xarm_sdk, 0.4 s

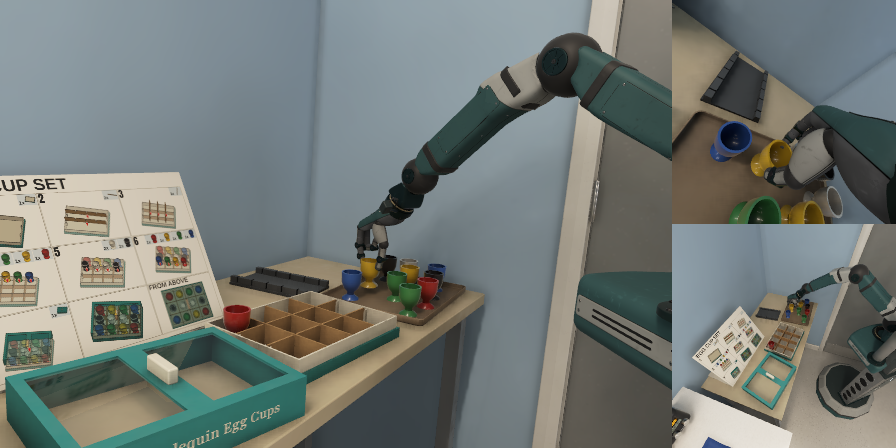R 636 382 77, 0 0 -100, 85 53 0, 22, tips 15 20 124, 15 70 125, 6 43 70. Base. Camera -521 615 354, 98 -13 -16, -12 -99 6
arm.set_servo_cartesian([636.4, 382.4, 77.0, 180.0, 0.0, 122.3])
arm.set_gripper_position(197)
arm.move_thumb(15.2, 19.7, 124.4)
arm.move_index(15.0, 70.3, 125.1)
arm.move_middle(6.2, 43.5, 69.6)
base.move(0.0, 0.0, 0.0)

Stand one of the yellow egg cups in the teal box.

arm.set_servo_cartesian([614.8, 399.6, 131.2, 179.8, -0.1, 124.3])
arm.set_gripper_position(63)
arm.move_thumb(16.2, 33.8, 121.3)
arm.move_index(16.3, 57.5, 122.2)
arm.move_middle(6.2, 43.5, 64.8)
base.move(0.3, 0.0, 0.0)
